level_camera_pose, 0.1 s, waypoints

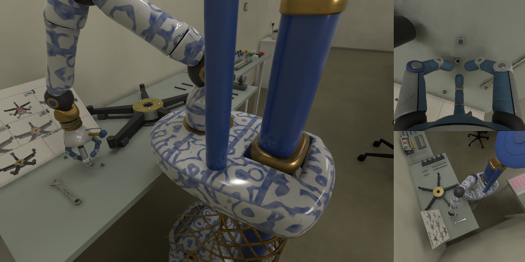R -422 485 542, -1 100 1, -48 0 -87, 24, tips 0 -20 132, 17 10 133, -17 10 133. Base. Camera 1296, -2 56 83, 100 3 0
R395621385499600501452500413024t500500500i500500500m500500500 B500500500

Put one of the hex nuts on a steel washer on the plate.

R395627386499600501451500413023 B500501500
